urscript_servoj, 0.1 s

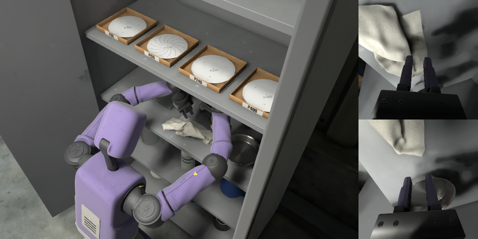R joints 124 26 -100 63 -79 87 -50, 527 -130 75, 19 3 -98, 98 -8 18, 22. L joints 116 15 -87 57 95 -84 -67, 538 38 69, 22 -19 -96, 91 -30 27, 18. Torso joints 130. Camera -225 -531 1110, 51 42 -75, 63 -78 0
servoj([2.1652, 0.4558, -1.7451, 1.0996, -1.3773, 1.5145, -0.8642]) # right
rq_move(174) # right
servoj([2.0259, 0.2680, -1.5195, 0.9951, 1.6661, -1.4577, -1.1627]) # left
rq_move(188) # left
set_torso([0.130])

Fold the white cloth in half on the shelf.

servoj([2.1338, 0.3923, -1.7296, 0.9995, -1.3477, 1.5301, -0.9194]) # right
servoj([2.0210, 0.2521, -1.5201, 0.9244, 1.6689, -1.4965, -0.9912]) # left
